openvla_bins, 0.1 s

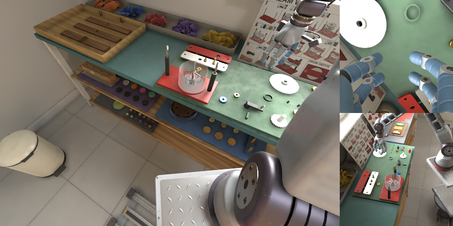R 416 -209 618, 0 55 83, -86 42 -28, 40, tips 18 -28 147, 18 28 147, -18 28 147, -18 -28 147. Head -5 56. Camera 534, 0 -55 -83

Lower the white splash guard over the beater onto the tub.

144 131 133 128 128 128 81 128 128 128 128 128 128 128 128 128 128 128 128 128 128
